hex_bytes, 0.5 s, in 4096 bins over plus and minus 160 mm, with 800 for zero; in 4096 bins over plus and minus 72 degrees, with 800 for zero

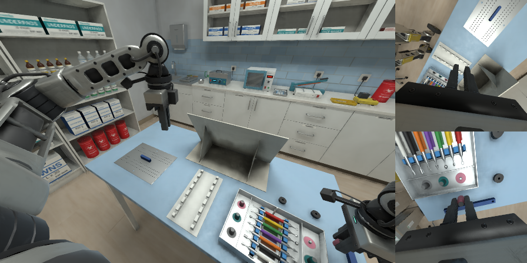R 389 449 132, 0 100 1, 51 0 86, 17. L -103 218 369, 0 100 0, 12 0 99, 14. Base. Camera 538, 0 55 83, 100 0 0

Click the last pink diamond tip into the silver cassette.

99285B8AF8007FD6C8E8E800800800800800800E04800800800
